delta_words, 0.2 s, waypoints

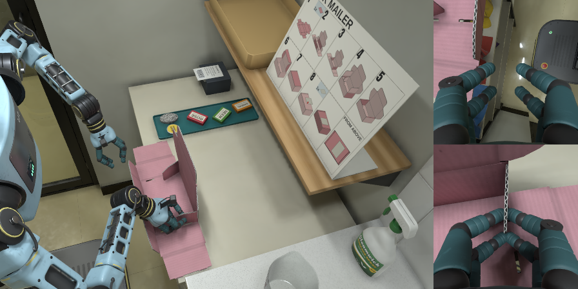R -61 1079 552, 64 76 12, 18 -1 -98, 0, tips 19 -6 127, 19 6 128, -19 6 128, -19 -4 127. L -298 1067 776, 36 88 -31, -87 20 -44, 26, tips 18 21 131, 19 -21 131, -19 -21 131, -19 21 131. Base. Camera 1906, 4 78 63, 100 -6 0

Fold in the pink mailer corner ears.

R down 12 tipleft 1t499515492i500475483m500476484r500523485 L right 26 near 20 tipaway 1 ccw 1 tipright 3 open 1t500501500i500500500m500500500r500500500 B500500501
